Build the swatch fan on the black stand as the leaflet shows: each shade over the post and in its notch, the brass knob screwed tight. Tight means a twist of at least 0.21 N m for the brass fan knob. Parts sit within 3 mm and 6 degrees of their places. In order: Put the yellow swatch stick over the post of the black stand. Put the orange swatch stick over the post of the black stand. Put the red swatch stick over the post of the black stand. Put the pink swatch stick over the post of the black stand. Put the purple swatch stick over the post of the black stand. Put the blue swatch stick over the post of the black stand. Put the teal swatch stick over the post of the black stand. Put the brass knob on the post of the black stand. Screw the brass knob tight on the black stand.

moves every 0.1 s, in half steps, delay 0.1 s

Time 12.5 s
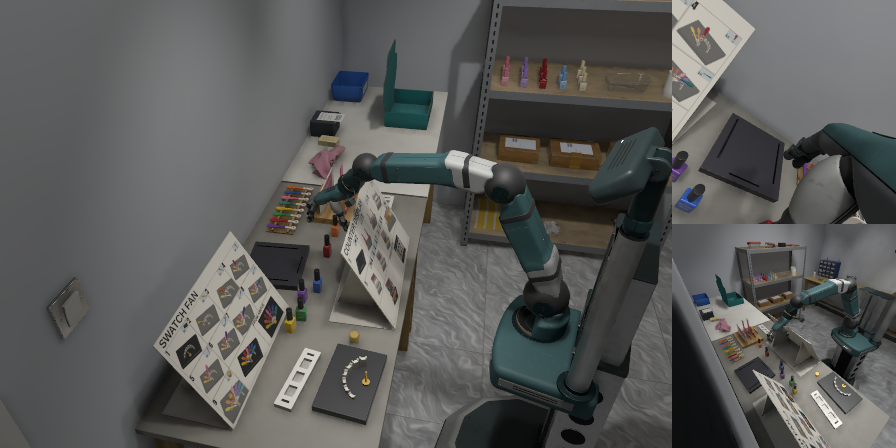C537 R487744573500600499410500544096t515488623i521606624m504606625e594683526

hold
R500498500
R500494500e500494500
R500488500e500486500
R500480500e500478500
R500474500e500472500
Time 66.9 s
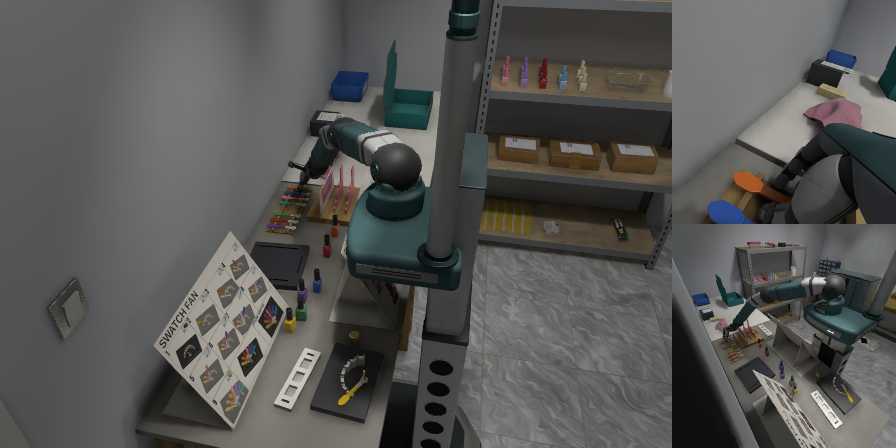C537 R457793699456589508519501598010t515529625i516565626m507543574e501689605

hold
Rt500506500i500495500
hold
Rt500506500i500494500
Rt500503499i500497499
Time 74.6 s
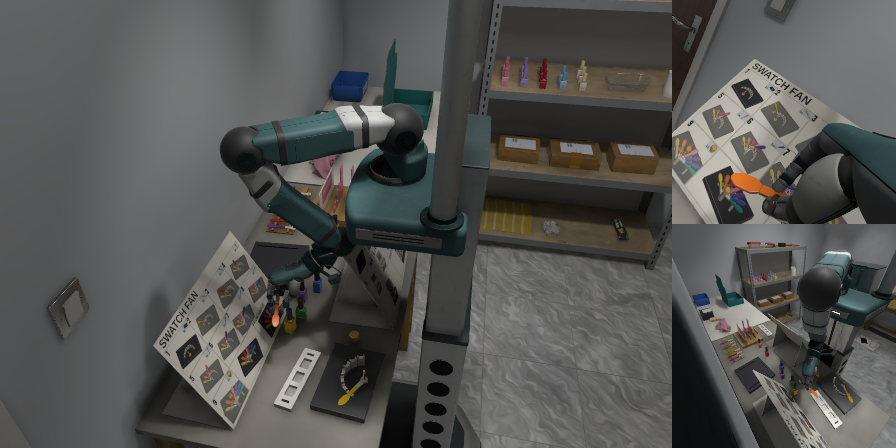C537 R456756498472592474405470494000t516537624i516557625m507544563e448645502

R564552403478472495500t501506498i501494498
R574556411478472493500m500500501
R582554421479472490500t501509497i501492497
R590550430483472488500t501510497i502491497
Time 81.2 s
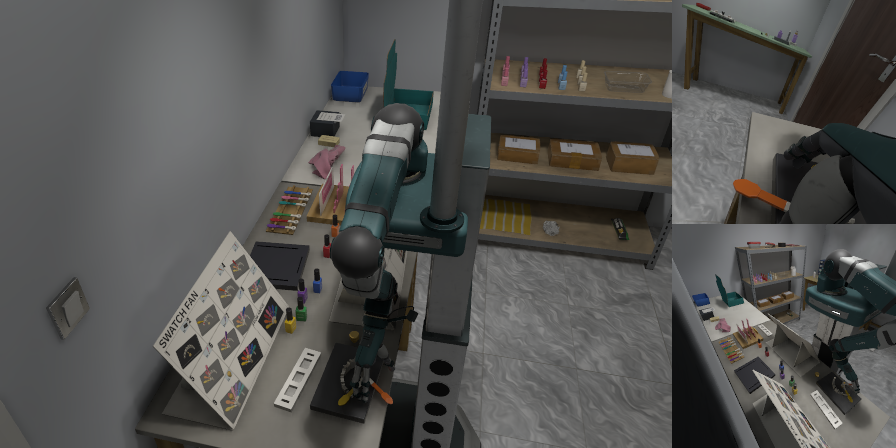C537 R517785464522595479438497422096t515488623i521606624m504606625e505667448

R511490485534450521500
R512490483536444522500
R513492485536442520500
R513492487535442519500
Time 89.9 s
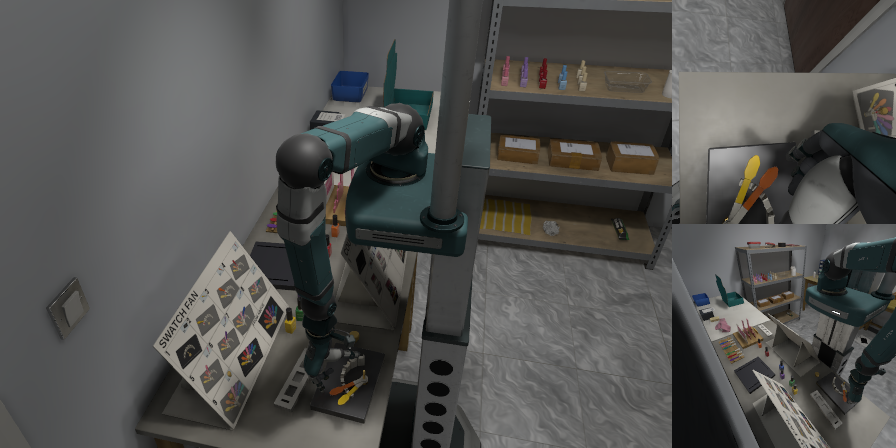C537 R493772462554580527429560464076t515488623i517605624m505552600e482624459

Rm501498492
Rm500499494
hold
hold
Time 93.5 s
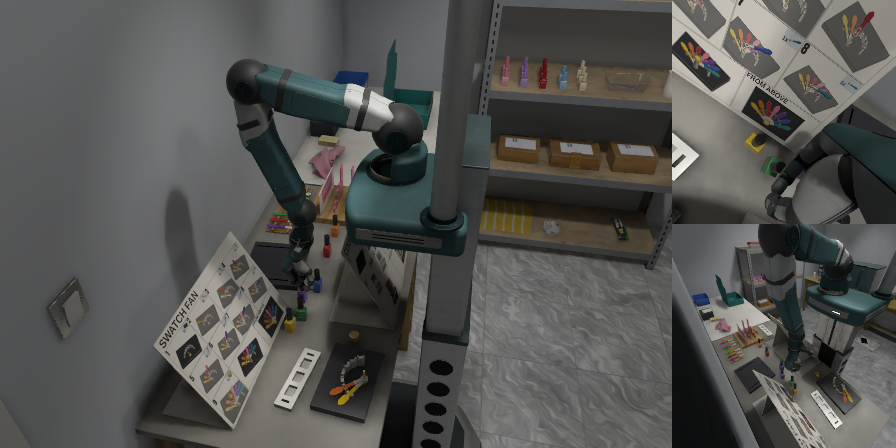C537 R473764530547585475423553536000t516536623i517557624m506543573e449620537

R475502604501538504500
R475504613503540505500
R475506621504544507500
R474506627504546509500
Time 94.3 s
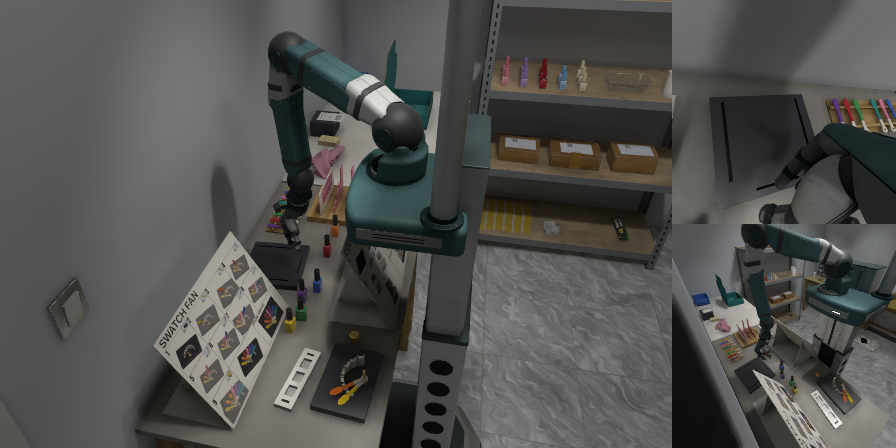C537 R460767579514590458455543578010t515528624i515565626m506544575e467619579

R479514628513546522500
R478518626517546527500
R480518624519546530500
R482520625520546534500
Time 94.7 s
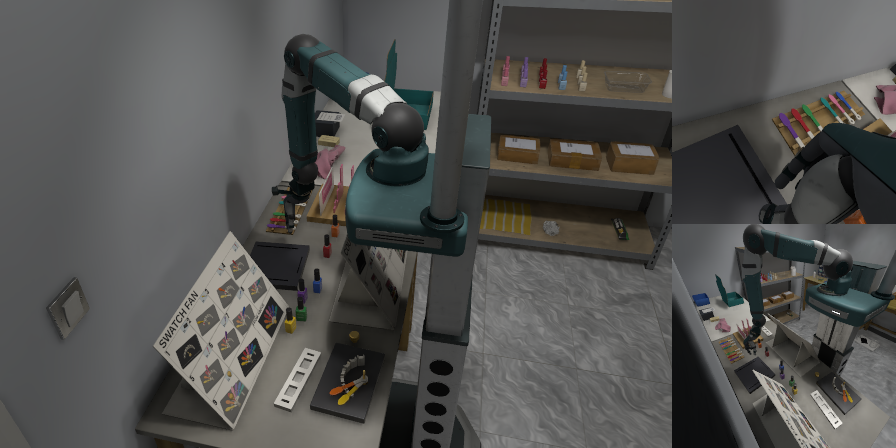C537 R454770606485593467479529593010t515528624i515565626m506544575e476624590

R482522623523542536500
R481522620523540538500
R482522609521536536500
R487522593518528533500
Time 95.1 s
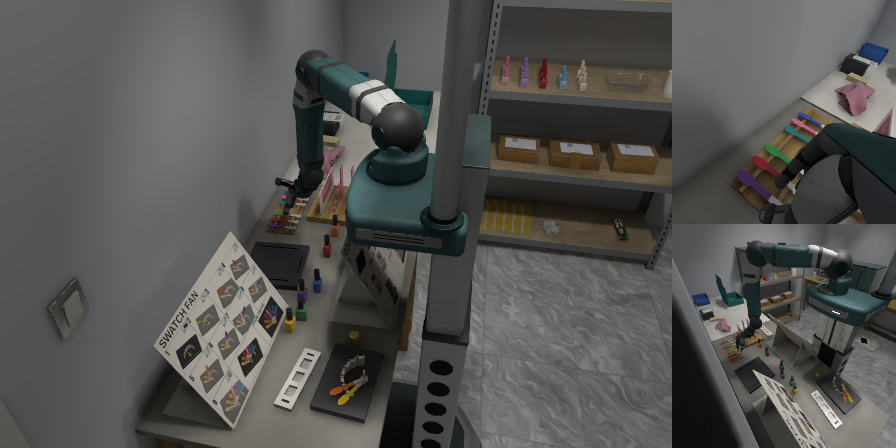C537 R449774633454588490504513599010t515528624i515565626m506544575e482637597

R491528566514518524500
R493532539508512515500
R496524517
hold
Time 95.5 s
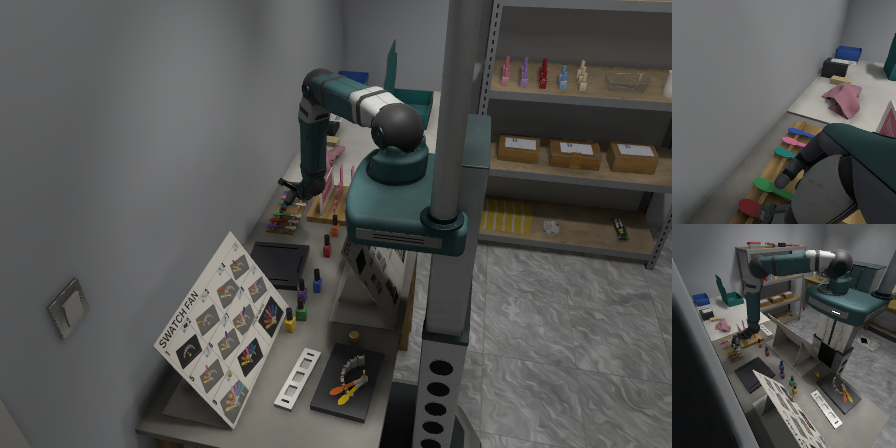C537 R446780646441581503515507599010t515528624i515565626m506544575e485650599

hold
hold
R498518500
R496536501
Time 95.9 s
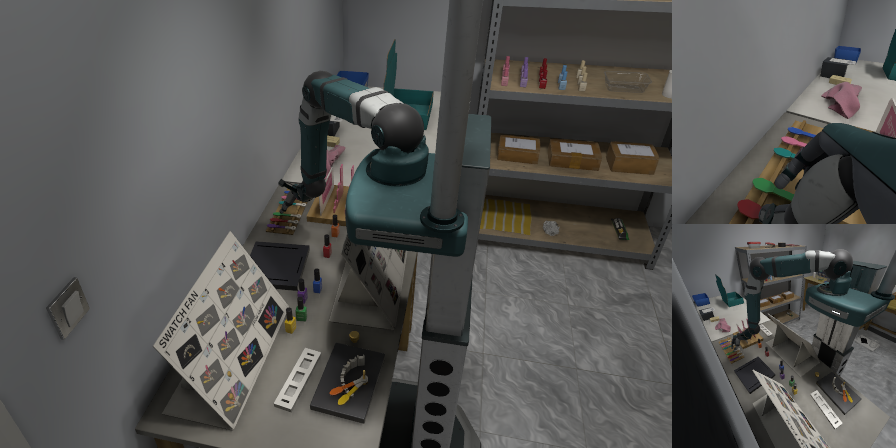C537 R446781647441581504515507599010t515528624i515565626m506544575e485652599

R498546499
R500544498
R500536500
R500528500
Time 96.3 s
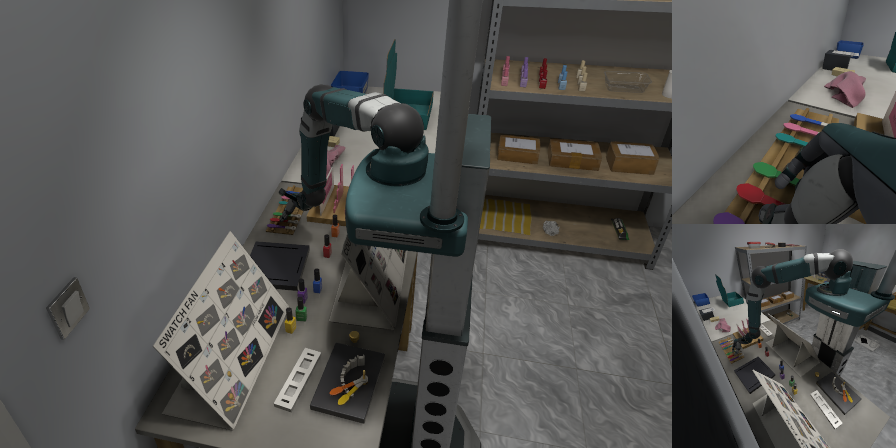C537 R446790646441581503515507599010t515528624i515565626m506544575e486661598

R500518500
R500512500
R500506502
hold
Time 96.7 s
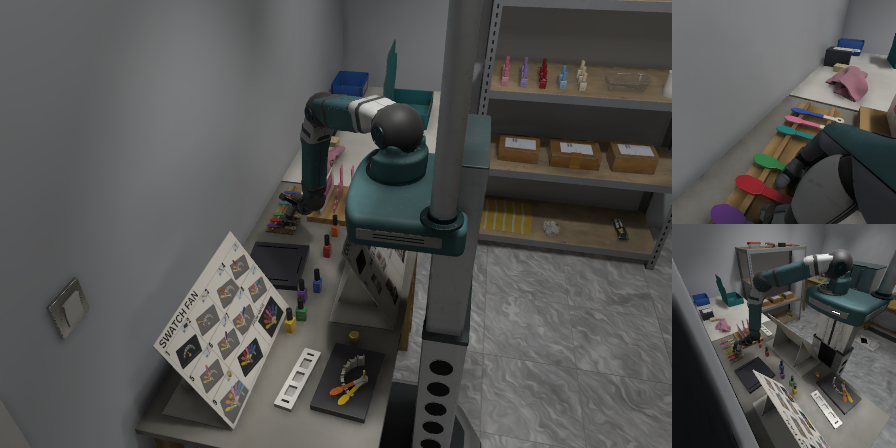C537 R446794647441581504515507599010t515528624i515565626m506544575e486666597

hold
Rt500505500i500495500
hold
R500502500500500500500i501494500
Rt500504500i501496500
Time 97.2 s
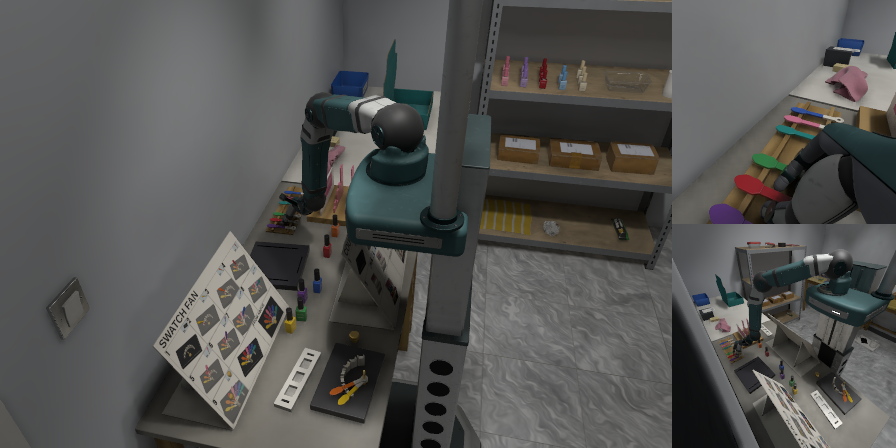C537 R446794647441581504515507599004t515532624i516560626m506544575e486666597

Ri500497500
Rt500499500
Rt500504499i501493498m500500499
R500500498t501510497i502488496m500500497
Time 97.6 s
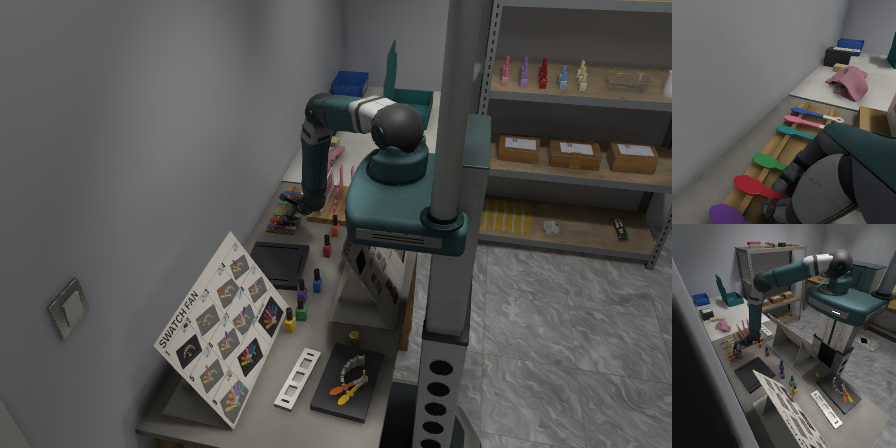C537 R446794647441581504515506599002t515534624i516558626m506544575e486666597

Rt501512496i502488495
Rt501507498i501494498m500500497
Rt500505499i500496499m500500497
Rm500500497
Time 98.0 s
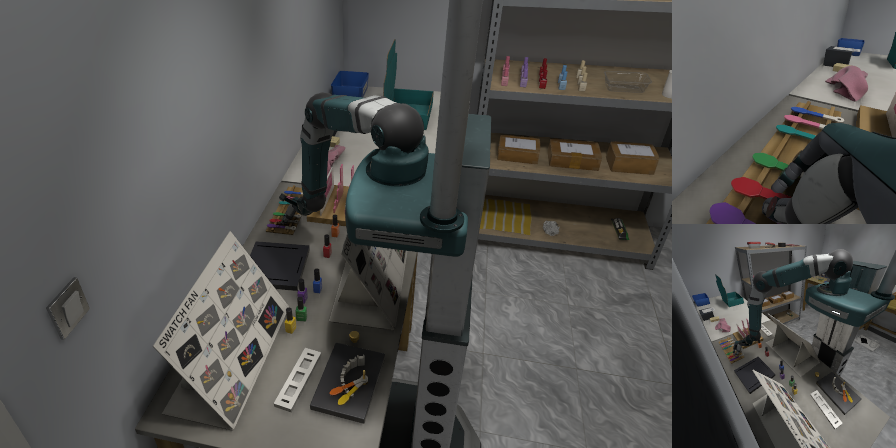C537 R446794646441581504515507599000t516535624i516556625m506544571e486666597

Ri501494498m500500497
Rt501504498i501495498m500500497
R500496500t501503499i501497499m500500497
R500490500i500498499
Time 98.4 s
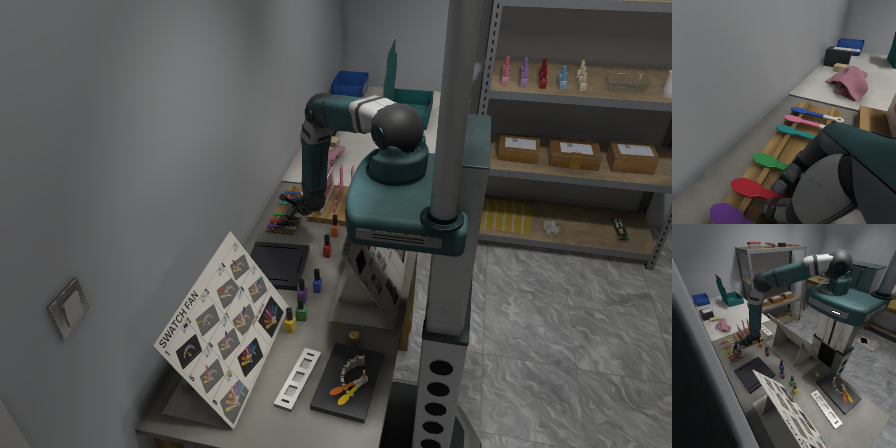C537 R446794646441581504515507599000t515534624i516555625m506544567e486666597

R500480500t500505499i500496499
R502474500t501506498i501495498
R500472502t501506498i501494498m500500499
R500476500m500501498
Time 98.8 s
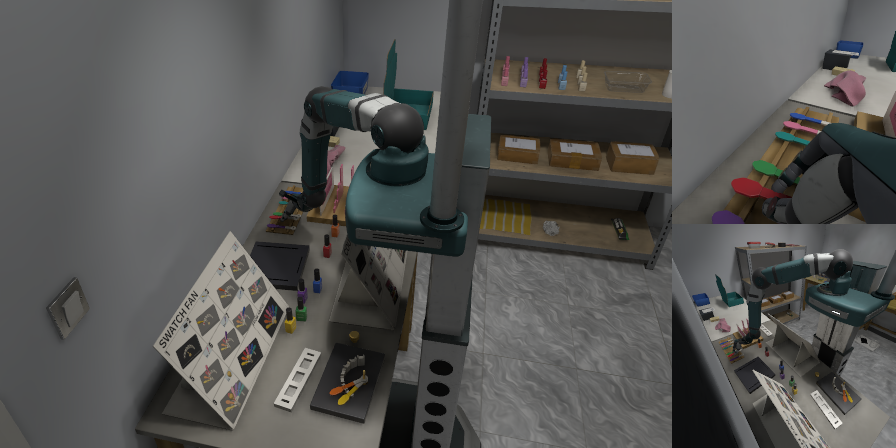C537 R446790646441581504515506599000t515535624i516556625m506544566e486662598

R500486498i501494498
hold
hold
hold
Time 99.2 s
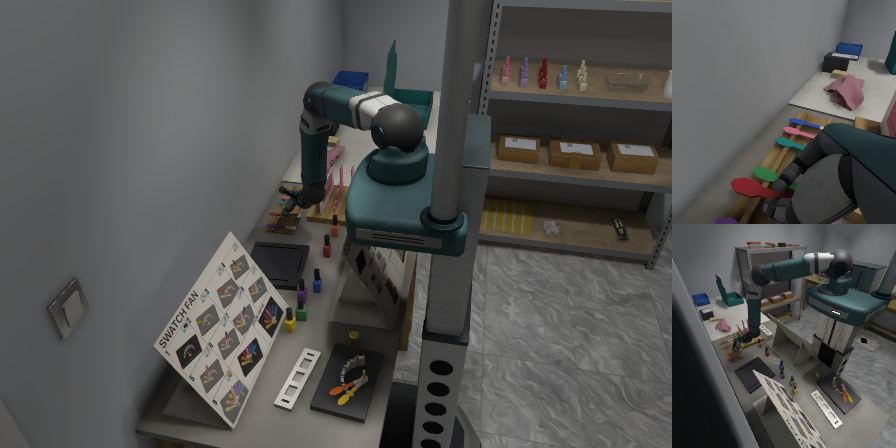C537 R446787646441581504515506599000t516535624i517556625m506545564e486659599

R500478482503490493500
R503458458504480483500
R507450424508464471500t501507499i501493498
R508454393510450463500t501509498i501491497m500500499
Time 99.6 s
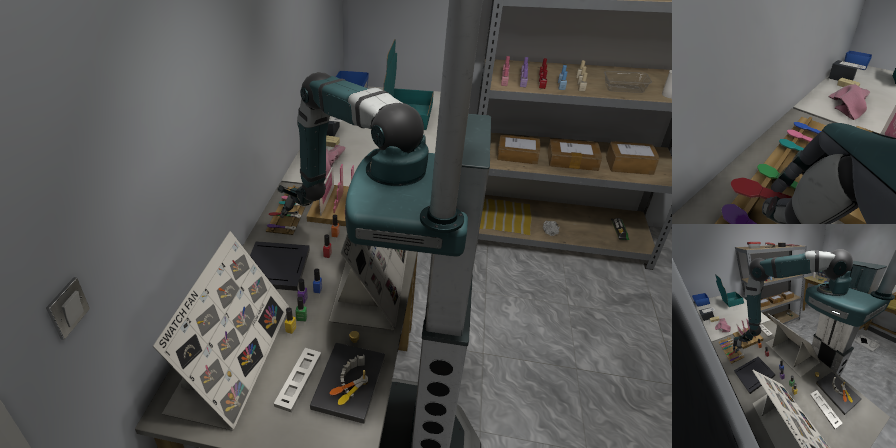C537 R447781640448585500505503600000t516535624i517556625m506545564e484653599

R508458377509444461500t501510497i501490496
R505464373509442461500t501511496i501489496
R503468370510440465500i502489496
R502470366509438469500t501512496
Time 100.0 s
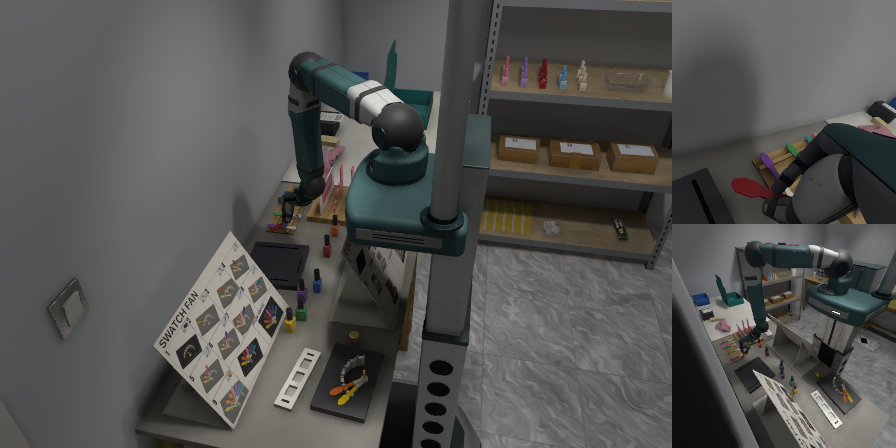C537 R450773615476597492465499594000t516535624i516555625m506545563e478637594

R501470364510438471500i502488496m500500499
R503468364511438475500
R507468365509438477500
R509468364510438479500
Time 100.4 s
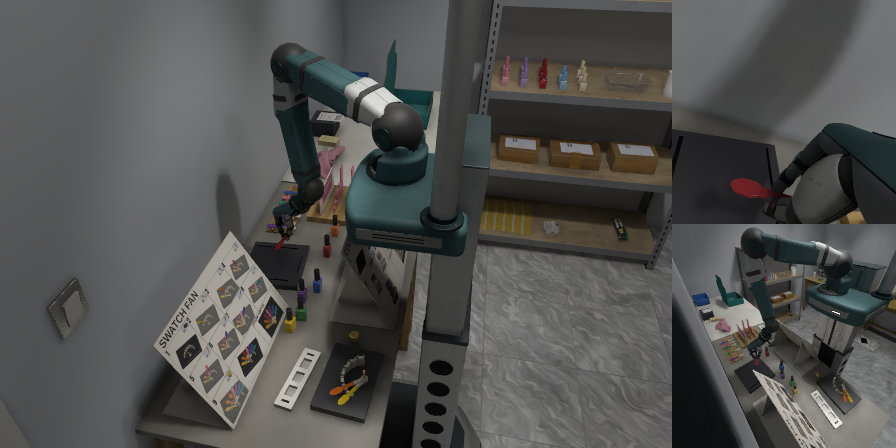C537 R453766587500600495428503569000t515536624i516555625m506545563e468627583

R507472363509440484500t502510497i502490496
R505478363506444488500t501509497
R498486367501452496500t501508498i501491497
R488496371496462501500i501491497
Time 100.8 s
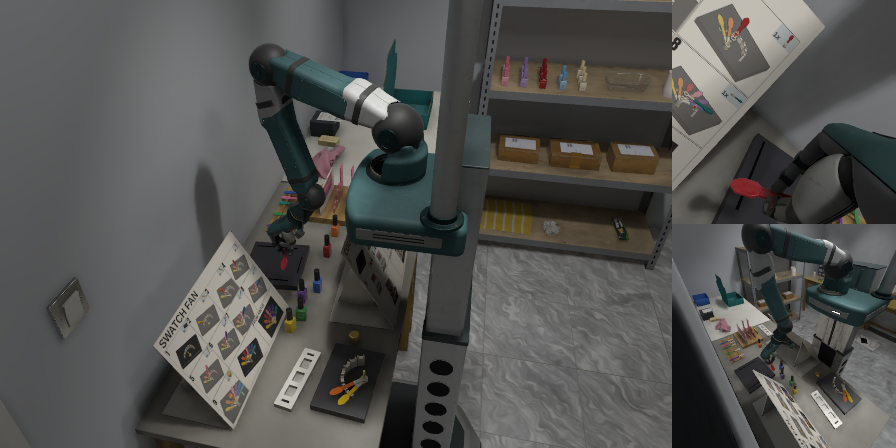C537 R455761560511599504406509534000t516535624i517555625m506545563e457621565

R481506373492472508500t501510497i501490496
R477512374487482513500
R479516374479490517500t501509497i501492497
R484516370472496521500
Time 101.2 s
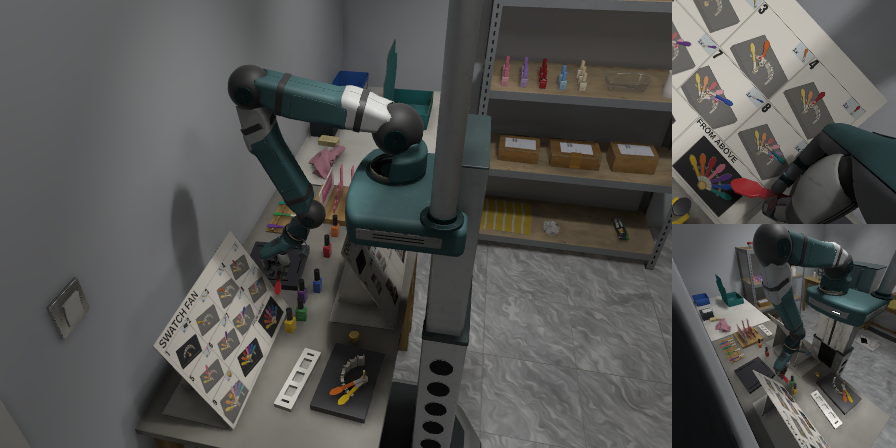C537 R451762534504600499401504516000t516535624i516555625m506545562e448625542

R494514368466498522500t501510497i501491497
R504512368462498521500i502490497
R513512370459496520500
R524516373459494516500
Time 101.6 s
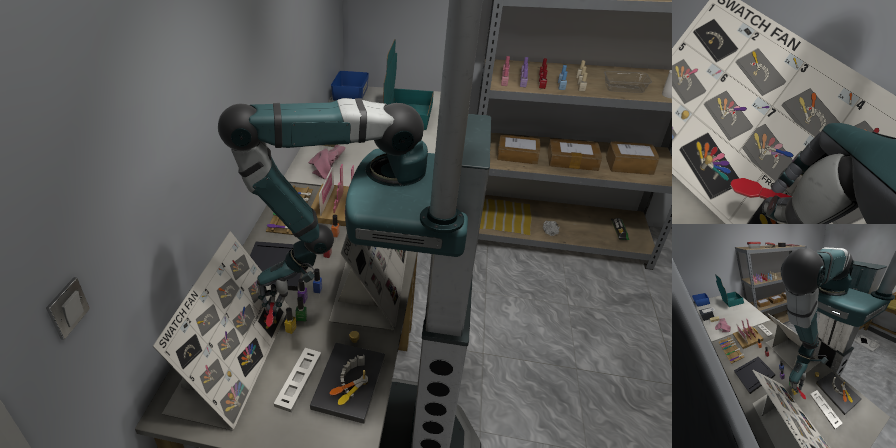C537 R449765507489596475401492514000t516536624i516556626m506545562e445636516

R541520377459490510500t501509497i501491496
R558524386460486505500t501507498i501492497
R575528398467482499500t501506498i501493497
R588534410474476496500t501508497i501492497
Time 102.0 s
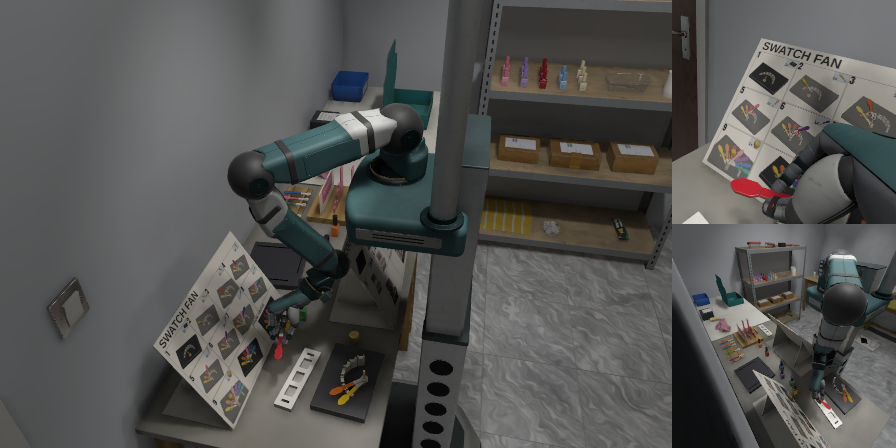C537 R459769481487585449401490509000t516535624i516556625m506545562e452651491

R601536423482472492500t501510497i501490497
R611534437486468491500t502513496i502488496
R613528449490468492500t502514496i503486495
R614520459494466491500t501513496i502487495
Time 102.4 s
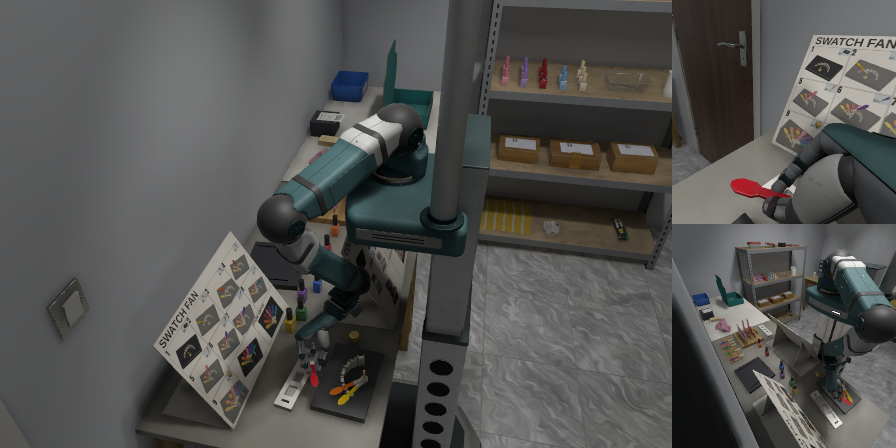C537 R480775466503578438401495489000t516536624i516556626m506545562e468664471

R612508468494466491500t501511497i501488496
R609496473494466491500t501509497i501490496
R598490479494468491500t501507498i501492497
R583492485494474493500t501505499i501494498
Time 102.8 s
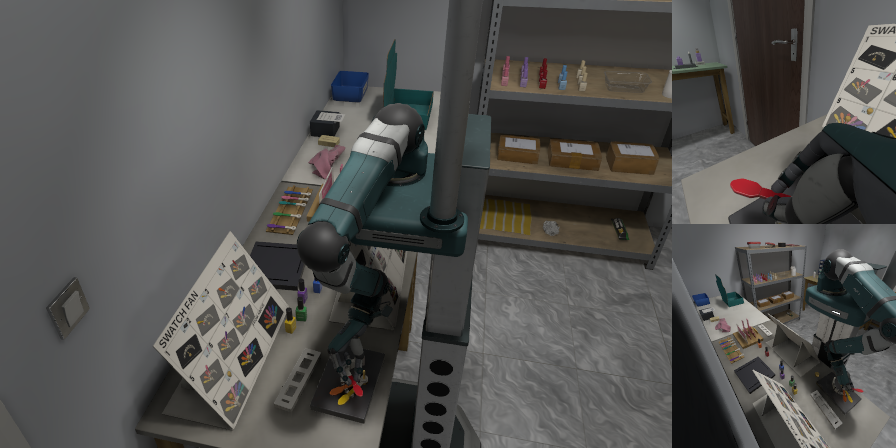C537 R504776460523575438406500465000t516536624i516555626m506545562e488670456

R562506492495480495500i501495498m500500501
R540520495497486495500t501504499i501496499m500500502
R520516497t501503499i501497499m500499503
Ri500497499m500499503
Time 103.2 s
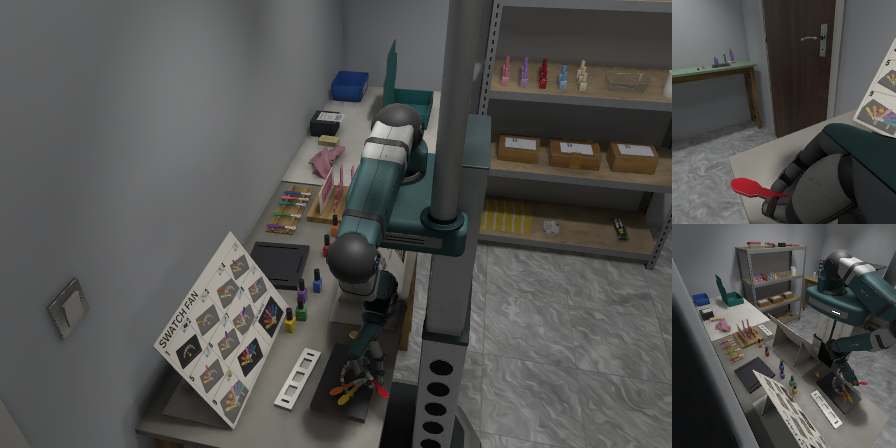C537 R515778458533572440412502453001t516535624i516556626m506545564e502674451

R502500500m500499503
hold
R499500502
R492502510501502504500
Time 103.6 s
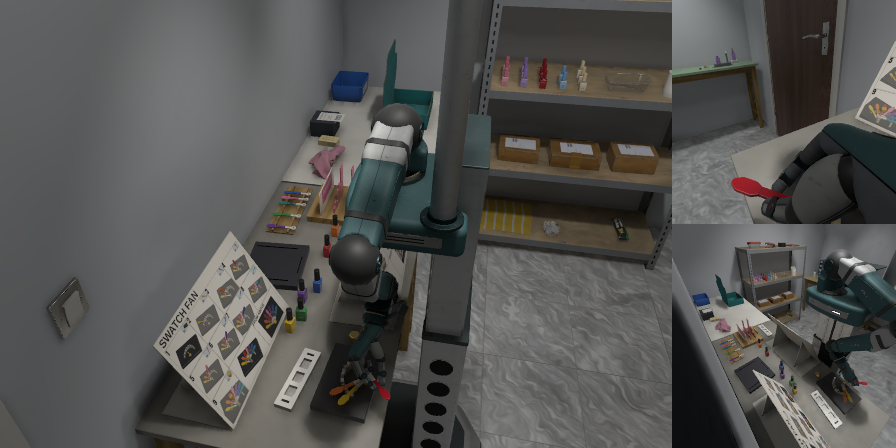C537 R516778458534572440412502453000t516535624i516556626m506544567e504674451

R488506517501502506500
R489510513501502506500
R494512508
R498508509500502502500
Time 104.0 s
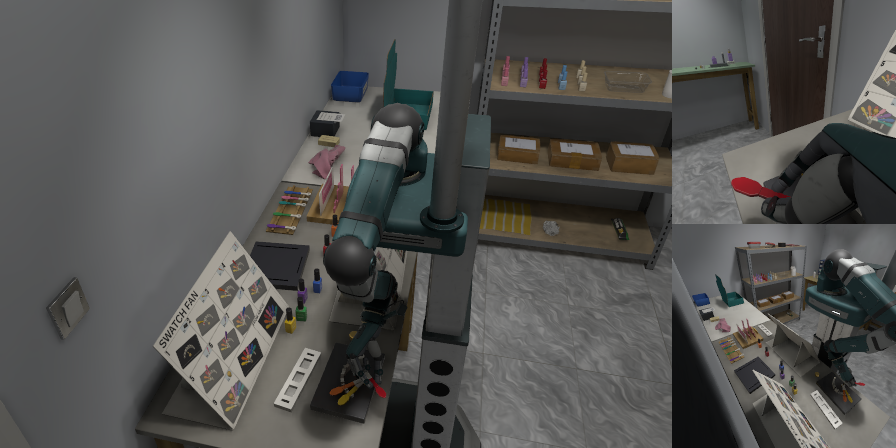C537 R513780460531574440411500454000t516535624i516556626m506544567e501676452

R498504511
R500500502500500500500
R505500495500498498500
R504500501t499504499
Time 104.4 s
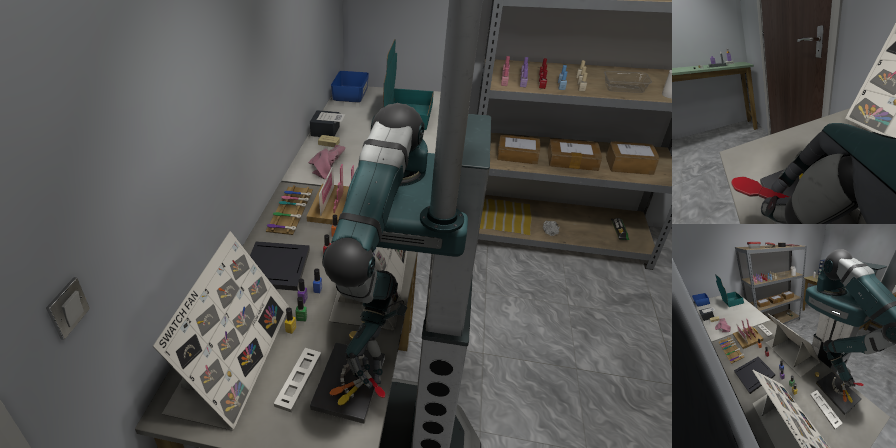C537 R514780461530574440411499455000t516535624i516556626m506544567e500678453

R500500508500500502500
R501500504500500500500
R505500495
R502500500
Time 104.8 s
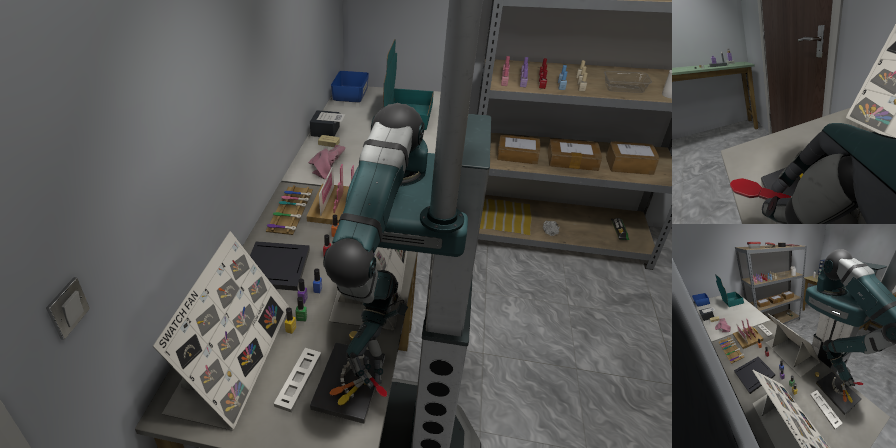C537 R514781462531574440411500454000t515535624i516556626m506544567e501678453

R500500508
R501500504
R505500497500500498500
R502500501
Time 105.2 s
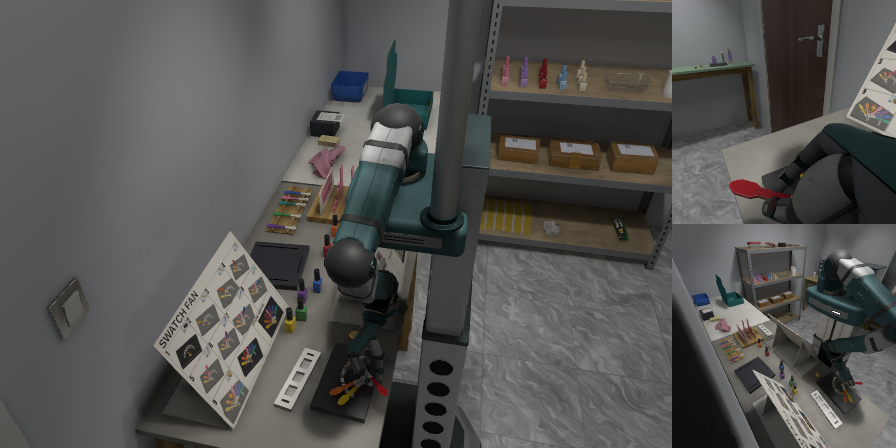C537 R514781462531574440411500454000t515535624i516556626m506544567e501678453

R499500506
R500500502t501503499
R505500497500498498500
R501502498500500500500
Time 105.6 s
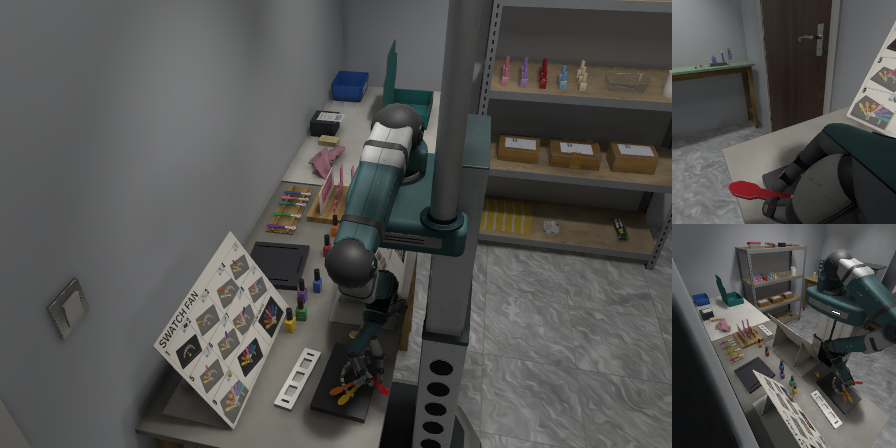C537 R515781462531573440411500454000t515535624i516556626m506544567e501679453

R497504503
R494506501t501505499i501495499
R497506497
R499506496m500500499
